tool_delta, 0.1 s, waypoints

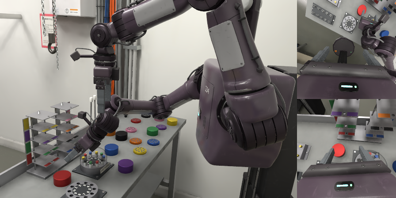R -268 515 909, -66 73 15, 22 0 98, 80. L -124 253 769, 0 100 0, 1 0 100, 110. Base. Camera 1424, 2 29 96, 100 -6 0

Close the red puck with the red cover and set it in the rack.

R485465523489494513500 L500500500500500500500
